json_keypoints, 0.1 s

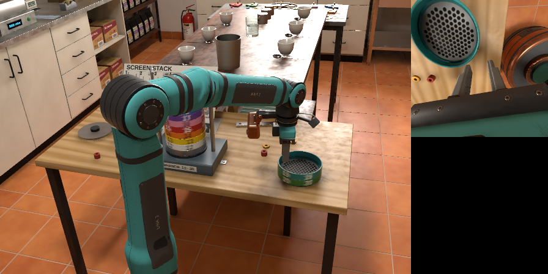R 594 -54 125, 0 1 -100, -81 -59 -1, 30. Base. Camera -422 -680 876, 62 61 -49, 67 -74 -6
{"arm": {"points": [594.3, -55.3, 245.5, 614.6, -39.2, 125.6, 573.9, -68.7, 125.3]}, "base": [0.0, 0.0, 0.000]}

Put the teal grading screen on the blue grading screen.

{"arm": {"points": [614.8, -94.6, 220.2, 635.3, -80.4, 100.1, 593.7, -108.7, 100.2]}, "base": [0.0, -0.1, 0.000]}
